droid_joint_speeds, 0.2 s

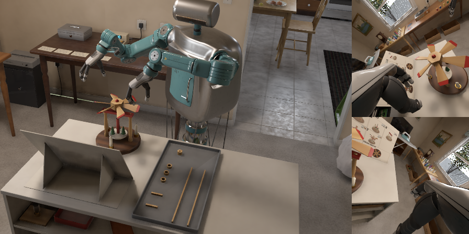R joints 41 44 -16 121 43 -101 33, 485 -295 230, 0 0 -100, 100 0 0, 96, tips 15 -12 123, 21 106 124, 4 106 125. L joints 122 45 -104 118 84 -70 57, 456 145 301, -12 5 -99, -95 30 13, 44, tips 15 -17 124, 21 -77 125, 4 -76 125. Torso joints 355. Base. Camera 1205 1465 1157, -50 -69 -53, -83 56 6

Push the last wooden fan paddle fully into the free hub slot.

[0.00, 0.00, 0.00, -0.03, 0.00, 0.02, -0.01, 0.00, 0.000, 0.000, 0.000, 0.000, 0.000, 0.000, 0.000, 0.000, 0.000, 0.14, 0.64, -0.13, 0.79, -0.54, 0.19, 0.34, 0.54, 0.000, 0.000, 0.000, 0.000, 0.000, 0.000, 0.000, 0.000, 0.000, 0.001, 0.000, 0.000, 0.00]
